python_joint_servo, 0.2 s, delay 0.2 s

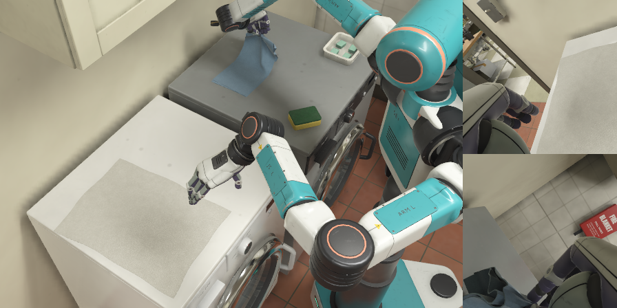R joints -57 113 2 65 83 -83 118, 232 -762 111, -43 -8 -90, -56 -76 33, 0, tips 15 39 122, 20 52 120, 2 48 123, -13 48 120, -28 50 106. L joints 95 27 -91 111 57 -86 85, 521 -1 239, 0 0 -100, -100 0 0, 93, tips 15 10 122, 21 -103 119, 4 -105 123, -13 -106 119, -28 -102 98. Torso joints 464. Camera 613 713 1207, -12 -64 -76, -98 19 0
right.servo_j([-1.000, 1.964, 0.038, 1.141, 1.452, -1.449, 2.061])
right.gripper.move(0.000)
right.move_thumb(0.015, 0.039, 0.122)
right.move_index(0.020, 0.052, 0.120)
right.move_middle(0.002, 0.048, 0.123)
right.move_ring(-0.013, 0.048, 0.120)
right.move_little(-0.028, 0.050, 0.106)
left.servo_j([1.666, 0.472, -1.584, 1.929, 0.986, -1.499, 1.483])
left.gripper.move(0.093)
left.move_thumb(0.015, 0.010, 0.122)
left.move_index(0.021, -0.103, 0.119)
left.move_middle(0.004, -0.105, 0.123)
left.move_ring(-0.013, -0.106, 0.119)
left.move_little(-0.028, -0.102, 0.098)
torso.move(0.464)

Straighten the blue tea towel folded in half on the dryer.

right.servo_j([-0.880, 1.913, -0.010, 1.316, 1.336, -1.372, 2.299])
right.move_thumb(0.020, 0.072, 0.103)
right.move_index(0.020, 0.034, 0.112)
right.move_middle(0.005, 0.038, 0.117)
